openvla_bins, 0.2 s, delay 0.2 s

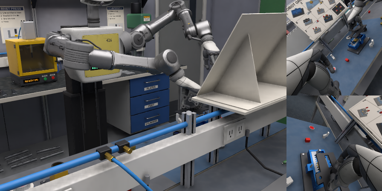R 202 57 1203, 0 96 27, 99 4 -14, 4, tips 18 38 122, 18 67 123, 7 49 68, -11 47 60. L 346 -135 1498, 2 96 27, -31 -25 92, 12, tips 16 -31 122, 18 -71 123, 7 -47 80, -11 -43 71. Camera 501, -2 -96 -27

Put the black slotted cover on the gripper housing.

135 130 134 128 128 128 0 128 128 128 128 128 128 128 128 128 128 128 128 128 128 128 128 128 128 29 128 128 128 128 128 128 128 128 128 128 128 128
